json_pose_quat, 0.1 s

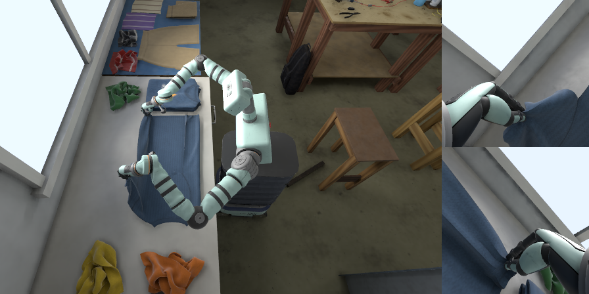R 695 -186 850, 24 3 -97, 97 10 24, 0, tips 13 29 105, 18 42 105, 3 41 106. L 655 288 981, 24 1 -97, -97 -3 -24, 0, tips 13 -31 105, 18 -41 105, 4 -39 106. Base. Camera 271 700 1932, -4 -53 -85, -100 -3 6
{"right": {"position": [0.695, -0.186, 0.850], "rotation": [0.081, 0.666, 0.736, 0.090], "gripper": 0.000, "thumb": [0.013, 0.029, 0.105], "index": [0.018, 0.042, 0.105], "middle": [0.003, 0.041, 0.106]}, "left": {"position": [0.655, 0.288, 0.981], "rotation": [0.086, -0.712, 0.692, -0.083], "gripper": 0.000, "thumb": [0.013, -0.031, 0.105], "index": [0.018, -0.041, 0.105], "middle": [0.004, -0.039, 0.106]}, "base": [0.000, 0.000, 0.000]}

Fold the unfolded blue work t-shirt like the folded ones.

{"right": {"position": [0.696, -0.186, 0.849], "thumb": [0.017, 0.068, 0.083], "index": [0.015, 0.018, 0.091], "middle": [0.005, 0.027, 0.097]}, "left": {"position": [0.656, 0.289, 0.980], "thumb": [0.018, -0.070, 0.083], "index": [0.015, -0.017, 0.091], "middle": [0.005, -0.026, 0.097]}, "base": [-0.002, 0.000, 0.000]}
